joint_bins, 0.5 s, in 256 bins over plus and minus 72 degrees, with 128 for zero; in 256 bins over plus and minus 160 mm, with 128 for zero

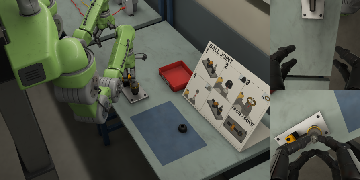R joints -51 21 37 49 129 136 -63, 409 212 116, 0 0 -100, -46 -89 0, 11, tips 18 -15 145, 18 12 147, -18 5 145, -18 -5 145. L joints 40 -10 76 50 69 -158 30, 412 471 180, 0 -1 -100, -100 0 0, 90, tips 18 53 146, 18 -53 146, -18 -53 146, -18 53 146. Torso joints 805. Base. Camera -70 -1061 1260, 27 69 -67, 90 -43 -8

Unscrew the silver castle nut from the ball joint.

128 123 136 124 129 127 91 0 128 128 128 128 128 128 128 128 128 128 128 128 128 128 128 128 128 128 128 182 128 128 128 128 128 128 128 128 128 128 128 128 128 128 128 128
